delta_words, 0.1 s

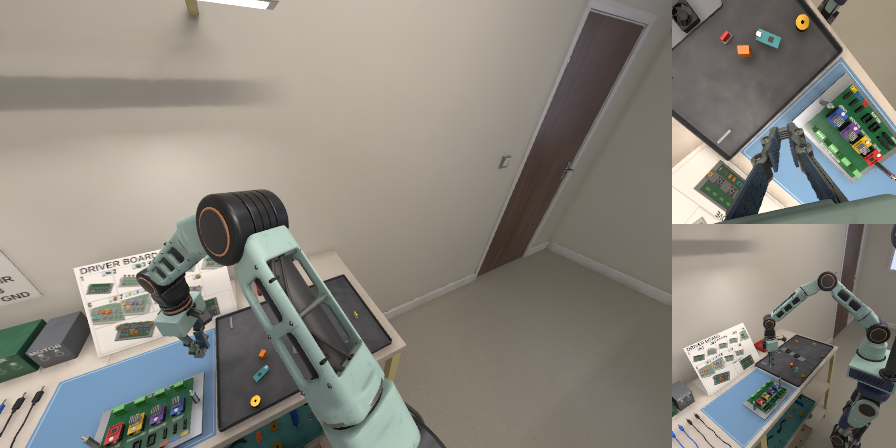R -391 635 378, 0 100 0, -6 0 -100, 15. Base. Camera 742, 0 51 86, 100 0 0

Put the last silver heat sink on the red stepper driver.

R left 35 up 2 near 39 ccw 7 close 15 B500500500
